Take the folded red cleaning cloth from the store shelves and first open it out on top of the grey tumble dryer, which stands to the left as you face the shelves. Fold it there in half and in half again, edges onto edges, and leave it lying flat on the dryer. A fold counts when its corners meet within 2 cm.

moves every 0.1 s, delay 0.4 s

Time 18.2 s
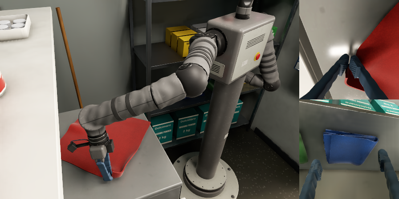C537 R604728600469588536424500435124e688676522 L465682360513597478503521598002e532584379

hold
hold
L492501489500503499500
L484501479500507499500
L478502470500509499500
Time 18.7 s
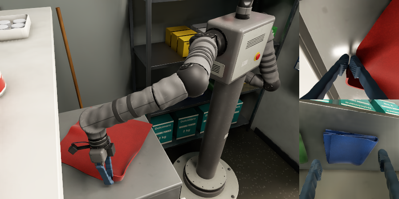C537 R604728600469588536424500435124e688676522 L466682358513597478508521597002e533584379

L478502469500510500500
L484501477500508500500
L491500487
L496500495
hold
hold
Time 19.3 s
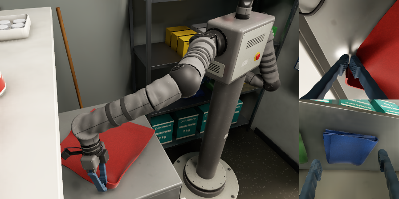C537 R604728600469588536424500435124e688676522 L460682350513597478516520597002e527586381

hold
L500499498500500500528
L500495497500500500540
L500484494500500500540e504495499
L498473494500501500540e505491499
L488470503503504501523
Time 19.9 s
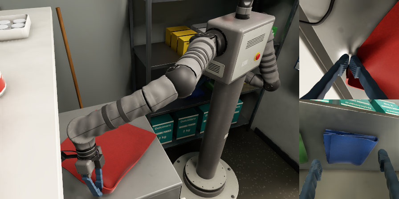C537 R604728600469588536424500435124e688676522 L458682347512597477520520596002e524587382

L475473516506508502519
L462483531510512502500
L454491542512514502503
L450496547513515502500e467511516
L449498549513516503503e465514518
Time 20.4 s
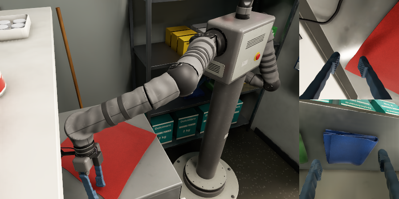C537 R604728600469588536424500435124e688676521 L457675345511597477521520596044e525585381

L448499550513516503500e463516521
L451499547512515503500
L465499535509511502500
L481499519
hold
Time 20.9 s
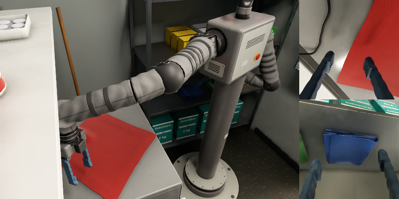C537 R604728600469588536424500435124e688676521 L439670361505600492539506592067e514587387

L498500501
L499500500500500501500
hold
hold
hold
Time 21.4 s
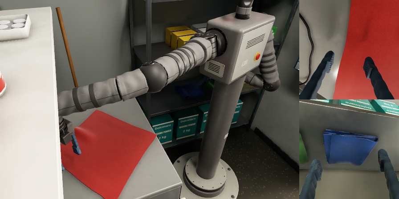C537 R604728600469588536424500435124e688676521 L426670374502600503551497586067e504590393

L507509497
L514517494
L520524491
L522526492
L521526492500501500500
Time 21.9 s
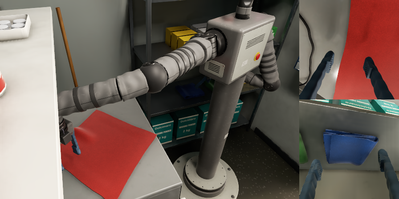C537 R604728600469588536424500435124e688676521 L426670374502600503551497586067e504590393

L518524493
L512521495
L506517498
hold
L500505500
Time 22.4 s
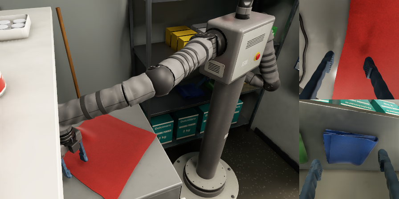C537 R604728600469588536424500435124e688676522 L433679371502600502551497586067e510591389

hold
L500502500500500500483
hold
hold
hold
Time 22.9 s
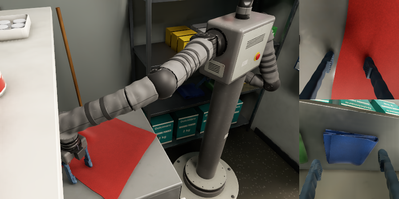C537 R604728600469588536424500435124e688676521 L436685370502600503552497585067e511593388

hold
hold
L500501499500500500490
L502501502500500500490e504503498
L504501506500500500490
L506502509501500499490
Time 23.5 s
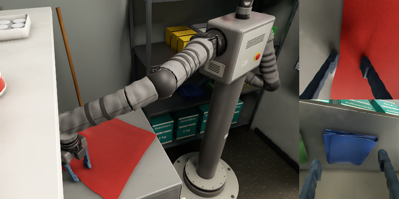C537 R604728600469588536424500435124e688676521 L436685370502600503552496585051e511593388

L507502510502500499490
L507502511503500498490
L506502510504500498490
L505502508503500498490
L502502504502500498495
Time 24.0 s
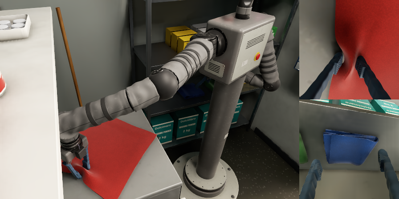C537 R604728600469588536424500435124e688676521 L437685371502600504552496585030e512593387

L501501502501500499495
hold
hold
L504483508499500501500
L508465515497500501490
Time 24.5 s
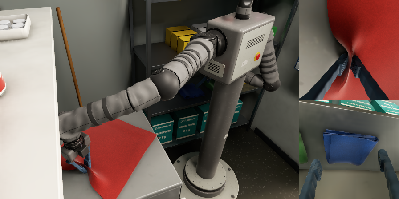C537 R604728600469588536424500435124e688676521 L439685375504600508552491585005e513593387

L513454525495500502500e531474485
L516454533493500503500
L520460540492500504500
L523466545491500504500
L525474549491500505500e525481493
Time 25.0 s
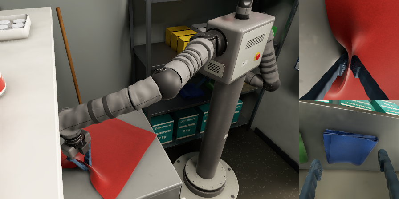C537 R604728600469588536424500435124e688676521 L440681377504600507552492585004e515590386

L526481551490500505500e519485496
L526489553490500505500e512489498
L527495554490500505500e503491501
L527504554490500505500e494494503
L527511553490501505500e486498506
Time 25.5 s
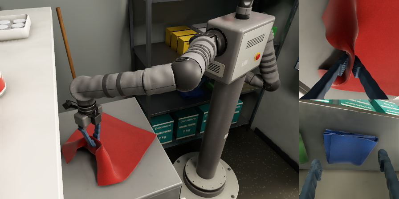C537 R604728600469588536424500435124e688676521 L448665393498600495552506585004e528580381

L525520550490501505500e476502509
L524529546491500505500e468507512
L520539539493500504500e463512514
L516544531495500503500e463515515
L510534520
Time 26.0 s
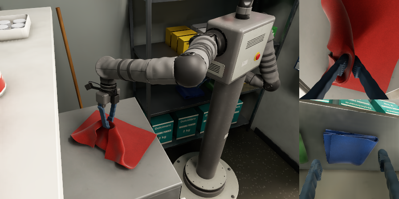C537 R604728600469588536424500435124e688676521 L458664415490597480551523583004e530576381

L505519511
L502507504500500500500
hold
hold
hold
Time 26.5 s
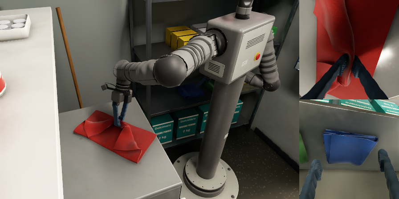C537 R604728600469588536424500435124e688676521 L466678430485594469549534580004e516581386

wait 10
L500498500500500500523
L500494500500500500534
L500483500
L499473500500499500539
L494469498502494500500
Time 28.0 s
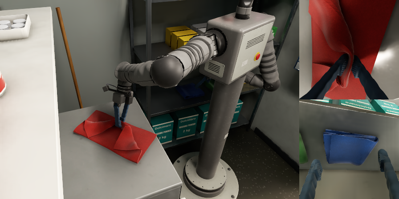C537 R604728600469588536424500435124e688676521 L466680431485594469549534580004e515581387

L487472496505488500505
L477482492509479500500e505508496
L469491490512471500504e500515498
L463499489514466500500e495519499
L461502489514464500505e492519501
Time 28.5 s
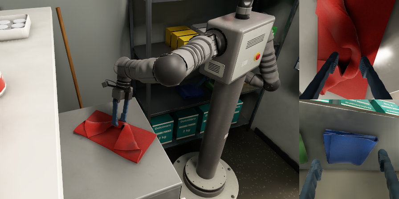C537 R604728600469588536424500435124e688676521 L466673431485594470548533581047e517579386

L460503488514464501500
L460503488515464501505
L459503488515464501500
L462502489514465501500
L472501492510475501500
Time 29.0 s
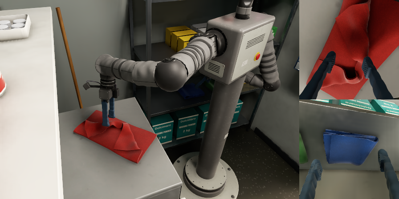C537 R604728600469588536424500435124e688676522 L454669427495598482513519597061e517584385

hold
hold
L498500500
hold
L500500500500500500500
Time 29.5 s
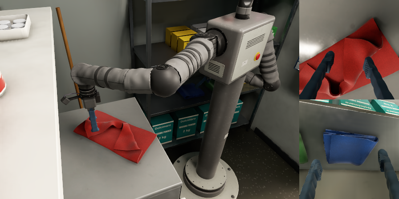C537 R604728600469588536424500435124e688676522 L438670422500600500465500594066e513590387

hold
L499506501
L497517501e496507502
L496526502500499500500e493509504
L496529502e492509505
L497526501499499500500e493507504
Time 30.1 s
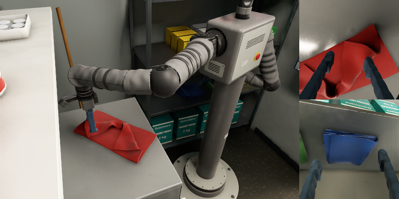C537 R604728600469588536424500435124e688676521 L437670422499600502461498592066e513590387

L499521501
L500514500
L500508500
hold
hold
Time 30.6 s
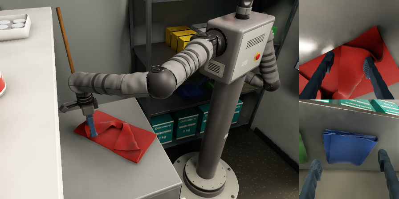C537 R604728600469588536424500435124e688676521 L436679422500600502460498592066e510593389

L500501500500500500483
hold
hold
hold
hold
hold
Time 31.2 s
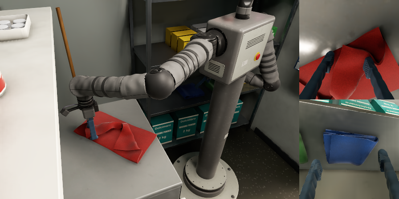C537 R604728600469588536424500435124e688676521 L435682422499600501460498592066e509594389

L500500501500500500490
L498501505500500500490
L496501509501500500490
L495501511501500500490
L495501512502500501490
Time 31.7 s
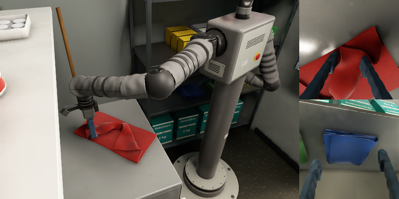C537 R604728600469588536424500435124e688676521 L435682423499600501460498592044e509594389

L495502512502500501490
L496502510502500501490
L497501506501500501490
L499501502501500501495
L500500501500500500495
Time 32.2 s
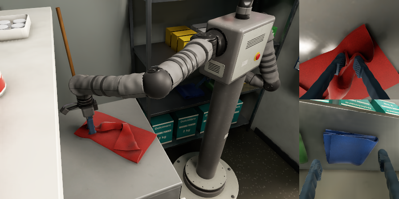C537 R604728600469588536424500435124e688676521 L434682426499600503460497592020e508594390

hold
L500500500500500500500
L500499501500501500500
L499489507496507500490
L498478514492515500500
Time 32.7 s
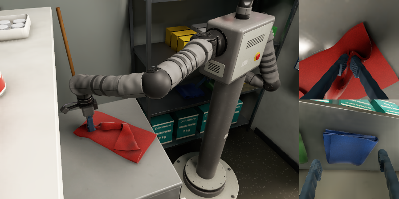C537 R604728600469588536424500435124e688676521 L433683428498600504460495591005e507594391

L497475521488522501500
L497478524486526501500
L496485526485527501500
L496490527484528500500
L496494527484528500500
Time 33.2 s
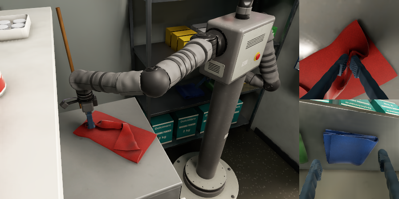C537 R604728600469588536424500435124e688676521 L433679431498600500469500595005e506594392

L496498527484529501500
L496502527484529501500
L496508527484528501500
L497516526485527501500
L497522523487525501500
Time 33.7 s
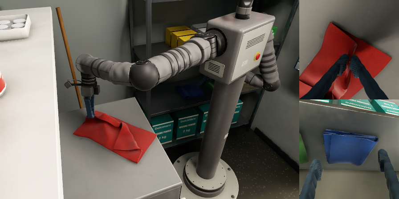C537 R604728600469588536424500435124e688676521 L431673441493598480506520598005e497592399

L498519516491517500500
L499512509495510500500
hold
hold
hold
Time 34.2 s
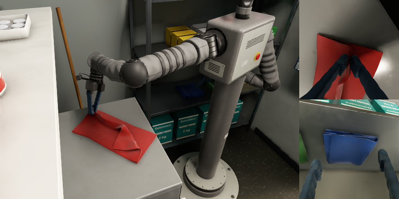C537 R604728600469588536424500435124e688676521 L430678451481592465541540582005e489595408

hold
L500500500500500500515
hold
hold
hold
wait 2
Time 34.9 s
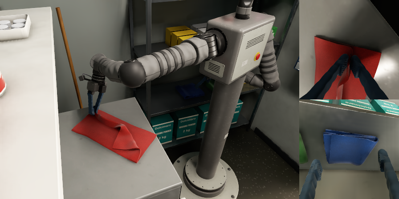C537 R604728600469588536424500435124e688676521 L430680453479591463545542579005e487596410

L503500505500500500513
L508500514
L513499522500500500513
L516497527
L518490525501501499500
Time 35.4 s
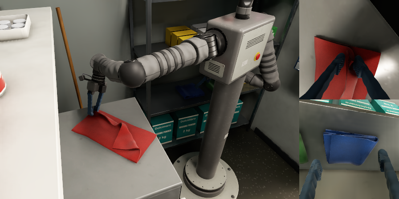C537 R604728600469588536424500435124e688676521 L430680453479591463545542579025e487596410

L520478520502504497500
L523471502505511493507
L526470478508519488500e534483458
L528475458510526484504
L530483447511530483500
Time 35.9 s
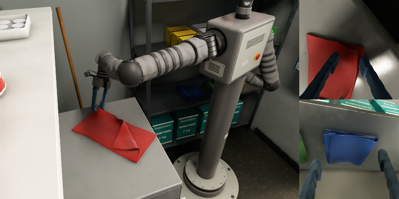C537 R604728600469588536424500435124e688676521 L435678462479591464546542578046e485598413

L530489444509533485500
L530495442507536487500e564483454
L530498442506538490505e563484461
L530501441505539491500e563485467
L531502440505539491500e560484473
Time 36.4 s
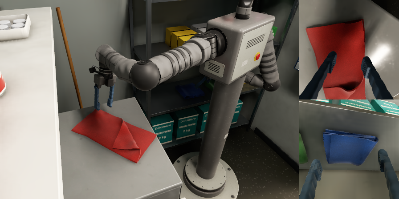C537 R604728600469588536424500435124e688676522 L446668450487597480574523563057e498591398

L531502439505539491500e556484479
L531503439505539491504e551483485
L531502440505539492500e545483489
L525502450504533493500e534485494
L516501468502521496500
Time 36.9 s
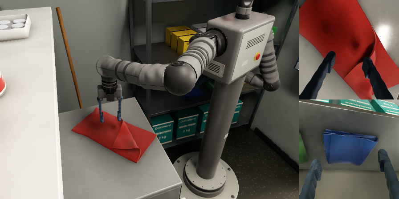C537 R604728600469588536424500435124e688676522 L458668426494600493598507517062e524584382

hold
hold
hold
hold
L499512501500498500500
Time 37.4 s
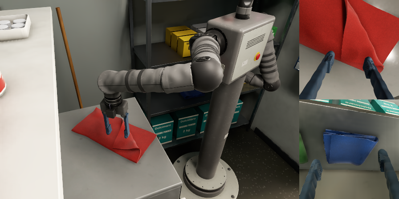C537 R604728600469588536424500435124e688676522 L469669407502600500596498473066e541578377

L499523503500496501500
L499531504500494501500
L499531504500494501500e494517499
L499526502
L499520501
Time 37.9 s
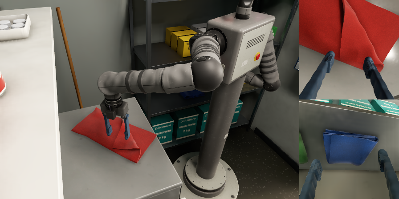C537 R604728600469588536424500435124e688676521 L469670406502600500596498472066e542578377

L500512501
hold
L500502500
L500501500500500500484
hold
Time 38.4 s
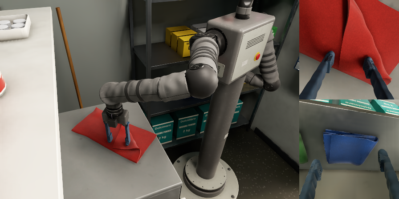C537 R604728600469588536424500435124e688676521 L468681407501600500598499478066e539584377

hold
hold
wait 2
L500500500500500501490
L503500499500500500490
L507500498500500500490
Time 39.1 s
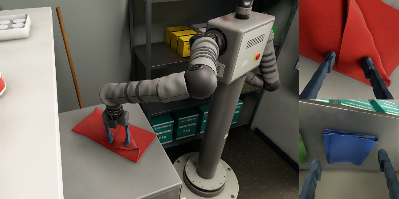C537 R604728600469588536424500435124e688676521 L469682407501600500598498478053e538584377

L511501497500500500490
L513502497500500500490
L513502497500500499500
L512502497500500498490
L509502498500500498490
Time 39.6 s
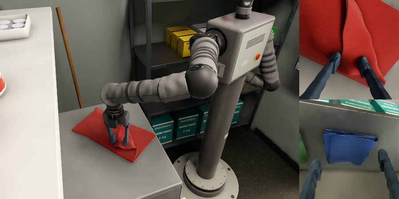C537 R604728600469588536424500435124e688676521 L469682407501600500598499478040e539584377

L505502499500500499490
L502502499500500499490
L501501500500500500494
L500501500500500500494
hold
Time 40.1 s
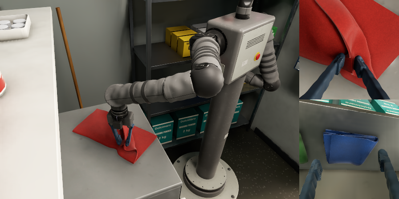C537 R604728600469588536424500435124e688676521 L474682406502600500598498478020e543583377

hold
hold
L501501499500500500490
hold
hold
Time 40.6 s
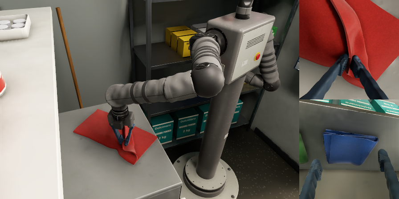C537 R604728600469588536424500435124e688676521 L474682406502600500598498478005e543583376

hold
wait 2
L506490501498491500500e506498499
L513480503495483500500e511493499
L519476504494475500500e514491499
L521479506493471499500e511491500
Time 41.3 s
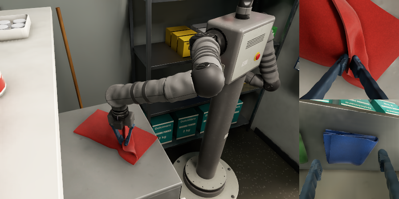C537 R604728600469588536424500435124e688676521 L474682406502600500598498478004e543583376

L521485506493469499500e508493500
L521489506493469499500e505496500
L521493505492469500500e504498500
L522496505492469500500e502500500
L522499506493469499500e500502500
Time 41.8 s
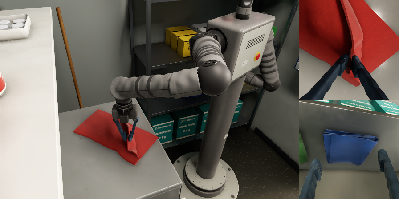C537 R604728600469588536424500435124e688676521 L479676407503600495600497501004e547580376

L521501506493469499500e499503500
L521504506493469500500e498506499
L522508506493469500500e497508499
L521516505493470500500e495512499
L520522505493472499500e492515499
